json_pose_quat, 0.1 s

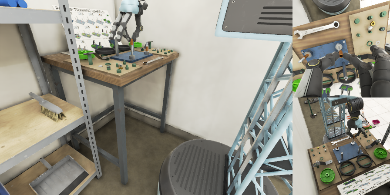R 599 -85 928, 1 5 -100, 33 94 5, 9, tips 0 -18 175, 30 95 176, 0 14 178, -30 100 175. Base. Camera 146 586 1012, 40 -78 -49, -88 -48 3
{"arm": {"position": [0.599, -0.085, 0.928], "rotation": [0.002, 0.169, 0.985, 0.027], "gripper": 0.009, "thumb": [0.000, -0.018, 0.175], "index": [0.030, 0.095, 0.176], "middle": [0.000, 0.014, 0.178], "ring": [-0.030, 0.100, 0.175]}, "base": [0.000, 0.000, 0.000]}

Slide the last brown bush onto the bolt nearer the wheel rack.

{"arm": {"position": [0.599, -0.089, 0.927], "rotation": [0.006, 0.174, 0.985, 0.024], "gripper": 0.000, "thumb": [0.000, -0.010, 0.172], "index": [0.030, 0.094, 0.176], "middle": [0.000, 0.001, 0.173], "ring": [-0.030, 0.099, 0.175]}}
